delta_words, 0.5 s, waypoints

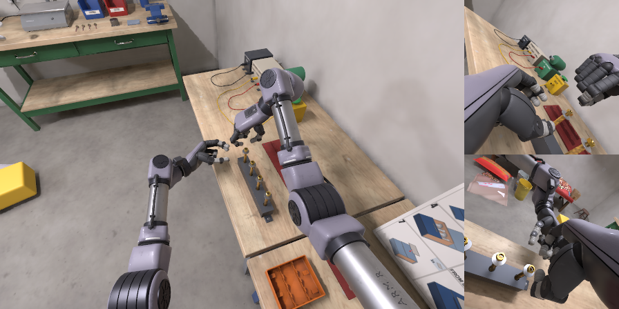R 47 520 458, 0 100 0, -99 0 -15, 12, tips 16 27 108, 23 65 109, 5 44 74, -11 40 66, -27 37 59. L -23 565 452, 99 16 2, 2 0 -100, 36, tips 15 -22 125, 23 -72 125, 5 -72 125, -11 -40 67, -27 -37 60. Base. Head -16 52. Camera 1456, 0 78 62, 100 0 0

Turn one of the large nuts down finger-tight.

R left 1 down 37 open 1t500500500i500500500m500500500r500500500l500500499 L right 66 down 22 away 2t500500500i500500501m500501500r500500500l500500500 B500500500
